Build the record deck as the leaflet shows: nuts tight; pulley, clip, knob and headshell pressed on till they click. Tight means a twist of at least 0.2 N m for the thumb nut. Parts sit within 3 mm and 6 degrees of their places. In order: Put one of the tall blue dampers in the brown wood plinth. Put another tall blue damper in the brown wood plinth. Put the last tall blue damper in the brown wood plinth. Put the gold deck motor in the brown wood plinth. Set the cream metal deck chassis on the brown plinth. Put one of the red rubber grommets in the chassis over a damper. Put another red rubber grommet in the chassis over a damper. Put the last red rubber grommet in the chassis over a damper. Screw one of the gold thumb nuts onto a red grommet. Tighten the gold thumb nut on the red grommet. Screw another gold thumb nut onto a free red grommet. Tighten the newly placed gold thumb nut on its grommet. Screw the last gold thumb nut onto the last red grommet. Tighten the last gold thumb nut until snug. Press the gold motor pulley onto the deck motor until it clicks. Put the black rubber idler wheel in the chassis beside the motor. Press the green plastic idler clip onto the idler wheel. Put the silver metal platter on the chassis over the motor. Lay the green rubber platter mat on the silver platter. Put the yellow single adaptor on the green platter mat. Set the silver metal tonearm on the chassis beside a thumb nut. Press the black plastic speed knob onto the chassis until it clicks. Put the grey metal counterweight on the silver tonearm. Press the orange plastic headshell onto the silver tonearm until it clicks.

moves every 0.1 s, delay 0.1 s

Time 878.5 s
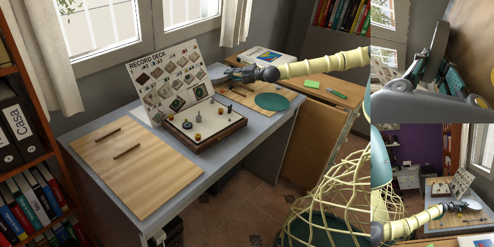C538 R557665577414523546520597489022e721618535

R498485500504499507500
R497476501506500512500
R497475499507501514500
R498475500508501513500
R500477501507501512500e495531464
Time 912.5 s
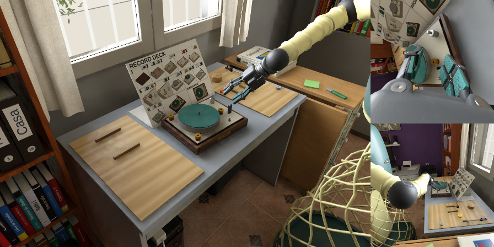C538 R548647497433573508573568492050e683575559

R518509547498501487500
R517508547499501487500e507467509
R518510547499501486500e506472507
R520511548498501486500e504475505
R520511548498501487500e503477504
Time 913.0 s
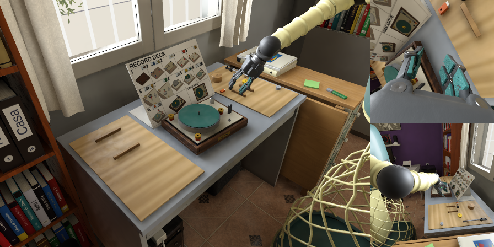C538 R559653523453588506587548489050e688558564

R521511548499500487500e503482503
R521510547499500487500e502487502
R520510547498501487500e499491501
R520511546498501487500e496495500
R520510547499501487500e495497500
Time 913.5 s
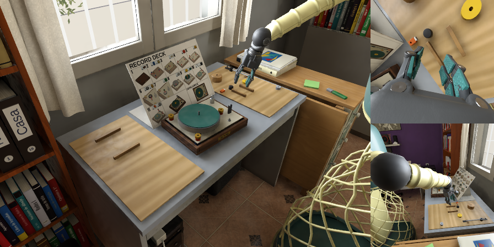C538 R571660552478597502597522486050e690549566

R519510548499501487500
R518511544499501488500
R516512537499501490500
R510513522500500494500
R504512508501500497500
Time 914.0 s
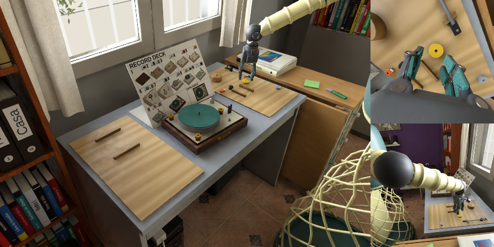C538 R581666576498600499599502485050e686550565

R501508501
hold
hold
hold
R498504500
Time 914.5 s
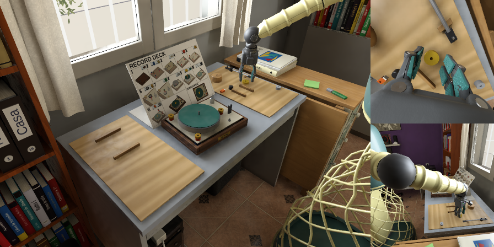C538 R582669576500600500599500485050e685551565

R497509499
R498509499
R499506499
R500503499
hold
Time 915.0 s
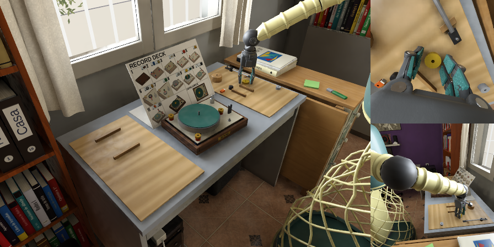C538 R581673576500600500599500485050e684553564

R500500500
R500500500500500500460
R500500500500500500460
R500499500500500500460
R500499500500500500466
hold
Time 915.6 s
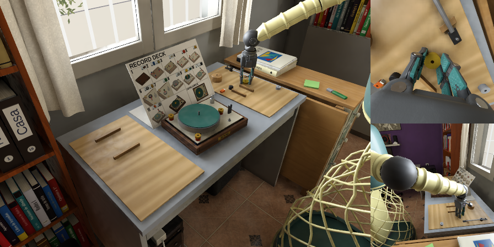C538 R581673576500600500599500485033e684553564

hold
R499497499
R499491499
R500485500
R500480499
R500481499
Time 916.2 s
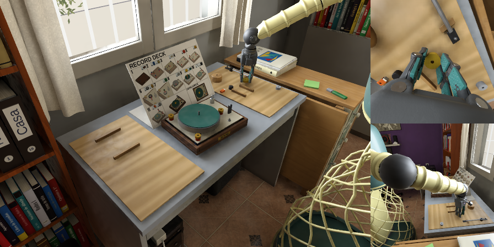C538 R581668576500600500599500485033e685549565

R500486500
R500492500
hold
R500499500
hold
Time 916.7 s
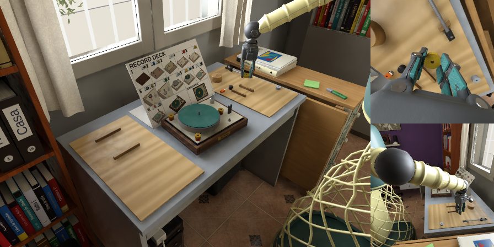C538 R581663576500600500599500485033e686547565

hold
R494498491e498504499
R486495481e491503498
R478493469e481496498
R472491460e476494497
R470489456e473497495
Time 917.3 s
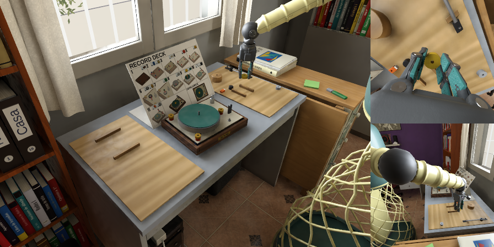C538 R575661569500600500599500484033e682547565

R470487458
R472491457
R471492456
R469490455
R469489455
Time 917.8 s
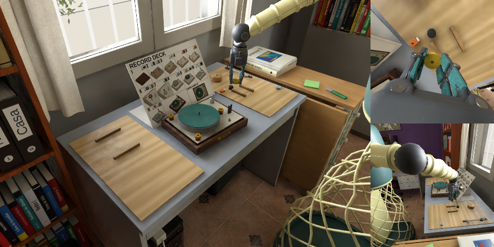C538 R559655545500600501599500484033e666545561

R470489456e467499488
R471490457e468502487
R470491458
R470491458
R469492457
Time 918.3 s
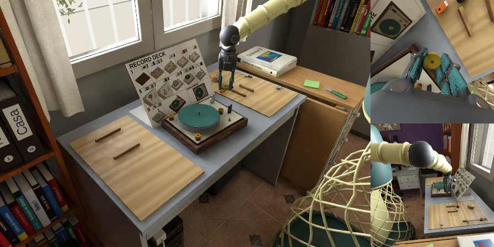C538 R541649518500600500599500484033e643544552

R469494456
R469495456
R469495456e467506477
R470494456e468505476
R471494456
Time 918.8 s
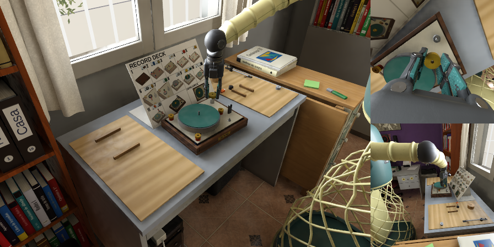C538 R525646496500600500599500484033e627545542

R471494458
R474497463
R484505476
R493511489
R498508497
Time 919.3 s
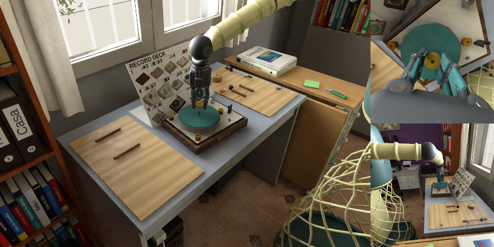C538 R511646475500600500599500484033e611548528

R500503499
hold
hold
hold
hold
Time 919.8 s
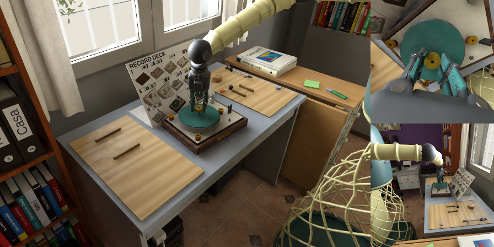C538 R511648475500600500599500485033e610548527

hold
R501501499
R501501498
R501502498
R501503499
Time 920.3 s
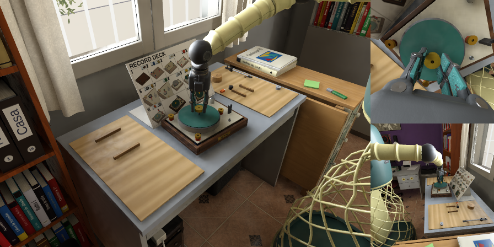C538 R511648475500600500599500484033e611548527

R500505499
R499506500
R500505500
hold
hold
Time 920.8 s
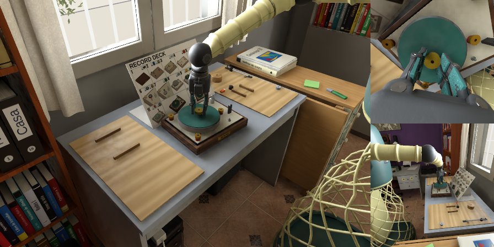C538 R511651474500600500599500485033e610550527

hold
R500503500
R500507500
R500508500
R500505500
R500502500
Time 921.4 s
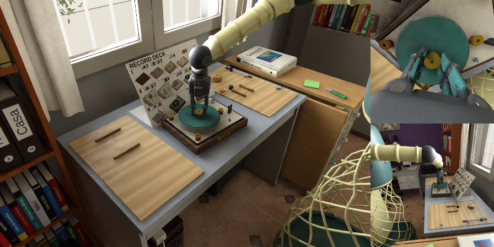C538 R511653474500600500599500485033e610551526

hold
hold
R500500500500500500514
R500500500500500500513
hold
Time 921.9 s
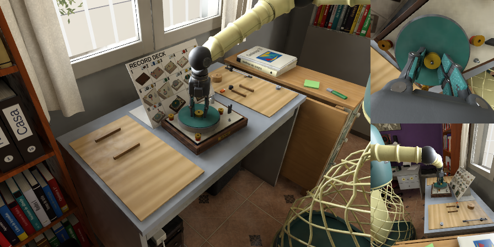C538 R511654474500600500599500485047e610552526

hold
R500494500
R501485500
R504480508500503500500
R509483521500510500500
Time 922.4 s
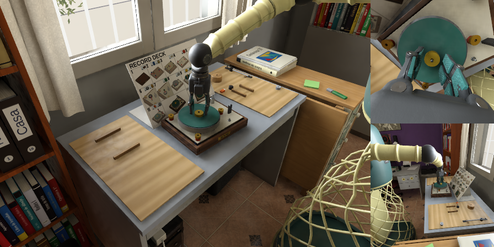C538 R512648476500600501598500483046e611548528

R514490531499515500489
R516499537499517500500
R517503539500517500500
R516504539500518500500e524504519
R516503539500518500500
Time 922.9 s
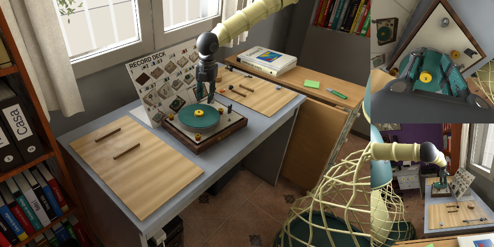C538 R519647493499600500590501456035e621546537

R518504539500518499500
R519503538500518499500
R519503537500518500500
R519504537500518500500
R519504538500518500500
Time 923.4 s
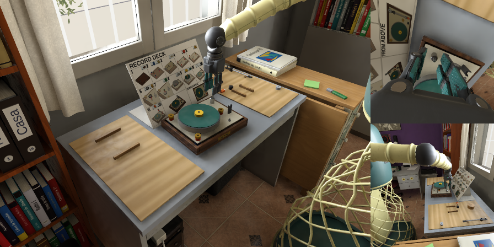C538 R529649515500600500569500428035e635546547

R519504538500518500500
R519504538500518500500
R519505539501517500500
R518506539501517500500
R518506540500518500500e521506509
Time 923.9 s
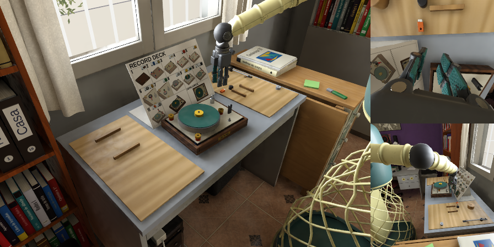C538 R540652536499600500540500408035e648546554

R518505540500518499500e520506508
R518505539500518500500
R518505539500518500500
R517505539500518500500
R517505540501518500500
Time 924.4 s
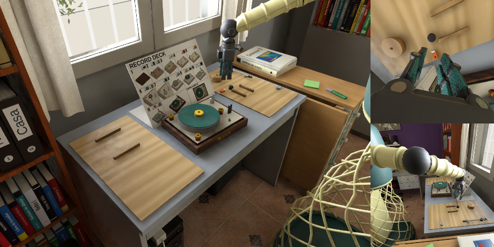C538 R550654559500600500506500400035e659548559

R516505540501518500500
R515505539500518500500
R514506539500517500500
R513506540500517500500
R512505540501518500500
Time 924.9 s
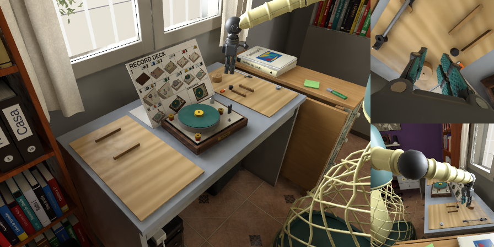C538 R559658583500600499469499405035e666551561

R511505540501518500500
R510505540501518500500
R510505540501518500500
R509506539500517500500
R509508538500516500500
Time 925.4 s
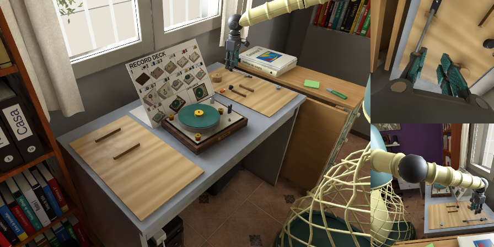C538 R565661606500600499438499421035e665556559

R507511529501513500500
R502513515501507500500
R500510505
R500505500
R499501499
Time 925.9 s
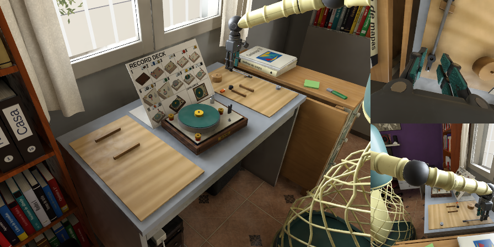C538 R567667615500600499429499430035e661561557

R499500499501500500500
hold
hold
hold
R501506500
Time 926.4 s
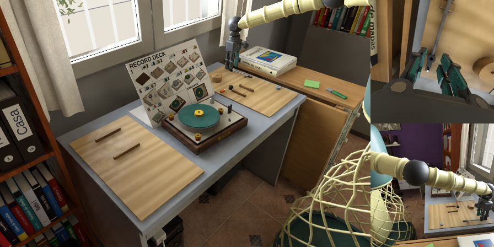C538 R566667614500600500429500430035e661561557

R501513501
R500513501
R499509500
hold
hold
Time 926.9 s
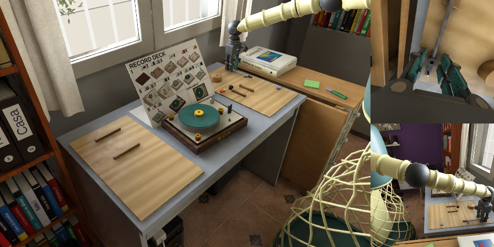C538 R566672614500600500429500430035e659564555

hold
R500500500500500500465
hold
hold
hold
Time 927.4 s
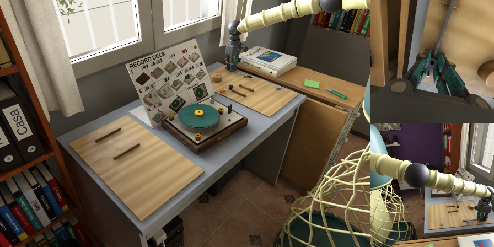C538 R567672615500600500429500430017e659564555

R500499500
R500494500
R500488500
R500482500
R500480499
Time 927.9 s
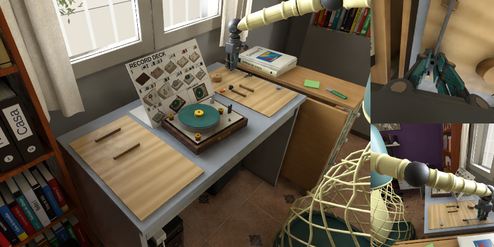C538 R567669615500600500429500430016e660563556

R499482499
R500489500
R500495500
hold
hold
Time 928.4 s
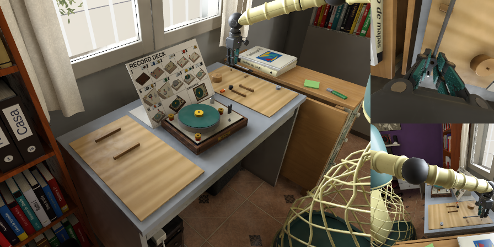C538 R566662615500600500429500430016e662558558

hold
R497498491
R493496480
R489493467e506494504
R485491455
R483492450
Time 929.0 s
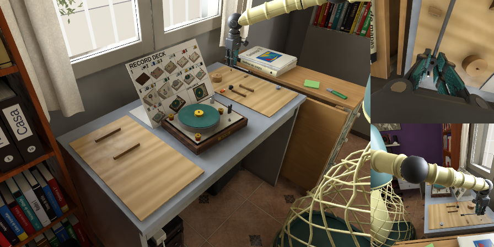C538 R564661606500600501429500430016e664556559

R481492450
R480492450
R480492448
R481491448
R482491449499501500500
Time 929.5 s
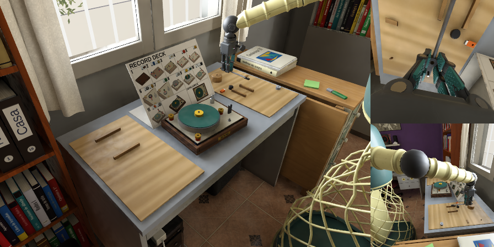C538 R552656575500600501429500430016e661549559

R482491450
R481492450500502500500
R481491450
R481490449500502499500e481497492
R482491450
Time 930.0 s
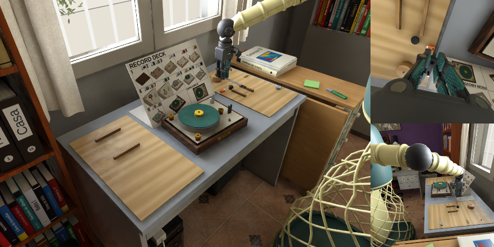C538 R543652550500600501427500432016e653545557

R482492450499502500500
R481492451
R481492452500502500500
R483493454
R485496460500501500500
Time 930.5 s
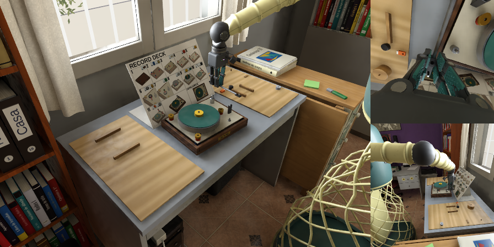C538 R532647520500600501424501435016e638543549

R490503475
R495509488499501500500
R499508496
R500504499
R500501499
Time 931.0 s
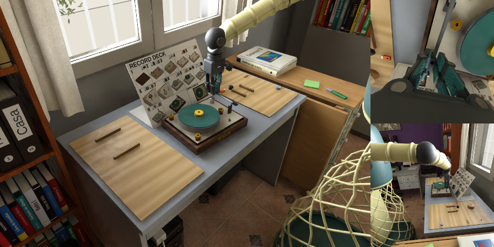C538 R528649510500600500423500436016e633545546

hold
hold
hold
R501500500
R501501499499500500500
hold
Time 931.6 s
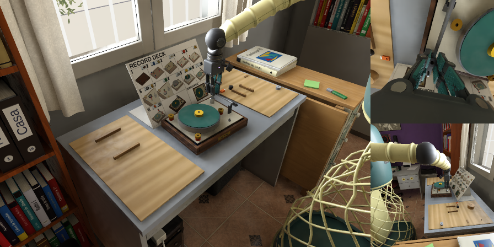C538 R528649510500600500423500436016e633545546

R500502500
R500503500
R500504499
R500505500
R500505500
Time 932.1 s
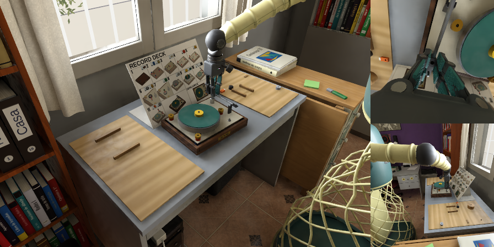C538 R529651510500600499423500436016e633547546

R500503500
hold
hold
R500504499
R500508499
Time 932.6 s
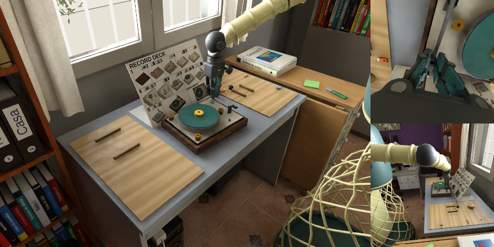C538 R528652510500600499423500436016e633547546

R500506499
R500502500
hold
hold
R500500500500500499514
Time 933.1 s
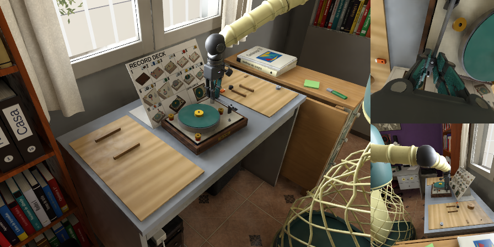C538 R528655510500600499423500436016e633549545

hold
R500500500500500500500
hold
R500498500
R500490499
